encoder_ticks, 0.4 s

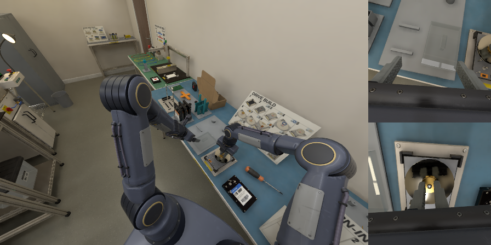R joints -12 62 22 81 -46 58 -103, 505 21 53, 0 0 -100, -36 -93 0, 15. L joints -10 24 -27 124 107 15 39, 492 234 126, 61 -22 -76, -35 -94 0, 101. Torso joints 580. Camera 44 41 735, 61 34 -72, 49 -87 0
1916,2753,2303,2971,1520,2711,876,15,1938,2326,1746,3458,3263,2218,2496,101,580

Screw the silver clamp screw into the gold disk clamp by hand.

1972,2779,2399,2971,1431,2759,346,15,1938,2326,1746,3458,3263,2218,2496,101,580
